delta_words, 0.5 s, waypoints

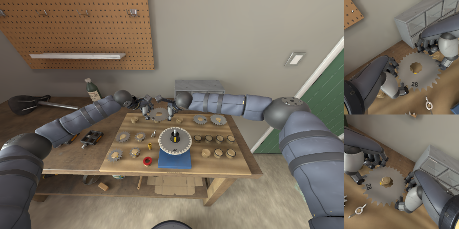R -23 448 500, -26 97 1, -7 -3 100, 16, tips 17 25 107, 17 68 108, 6 43 75, -10 40 66, -21 39 60. L -121 448 505, 26 97 -1, -19 4 -98, 16, tips 17 -26 106, 17 -69 107, 6 -43 74, -10 -40 66, -22 -39 60. Base. Camera 543, 0 66 75, 100 0 0

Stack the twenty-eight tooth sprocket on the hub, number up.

R right 28 up 83 near 57 ccw 14 open 1t500500500i500500500m500501500r500500500l500500500 L right 32 up 83 near 81 ccw 15 close 1t499500500i500501500m500500500r500500500l500501500 B500500500
